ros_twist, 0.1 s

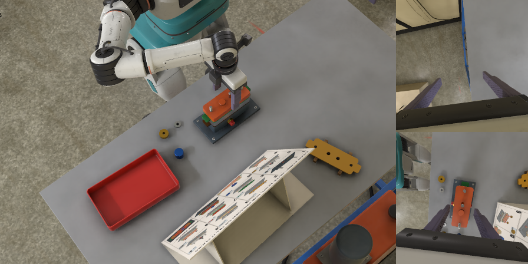R 436 -177 1049, 0 0 -100, 100 -5 0, 74. L 493 453 1059, 0 0 -100, 0 -100 0, 128. Base. Camera 1082 -727 2562, -36 24 -90, 65 76 -6

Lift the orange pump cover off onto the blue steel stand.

right_twist: {linear: {x: 0.000, y: 0.000, z: 0.000}, angular: {x: 0.00, y: 0.00, z: 0.00}}
right_gripper: {position: 0.074}
left_twist: {linear: {x: 0.000, y: 0.000, z: 0.000}, angular: {x: 0.00, y: 0.00, z: 0.00}}
left_gripper: {position: 0.128}
cmd_vel: {linear: {x: 0.000, y: 0.000}, angular: {z: 0.00}}
